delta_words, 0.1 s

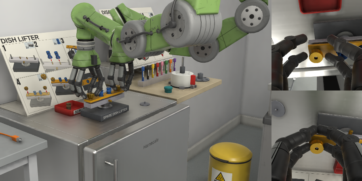R -48 333 1256, 0 100 0, -49 0 -87, 0, tips 18 -4 146, 18 7 146, -18 18 146, -18 -18 146. L -163 330 1164, 0 100 0, 69 0 72, 33, tips 18 25 146, 18 -24 146, -18 -25 146, -18 24 146. Base. Camera 422, 0 27 96, 100 -1 0

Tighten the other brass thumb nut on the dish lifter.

R right 0 tipaway 0 open 1t500509496i500487493m500487495r500514495 L left 5 up 1 near 7 ccw 26 close 1t500500500i500501500m500500500r500500500 B500500500
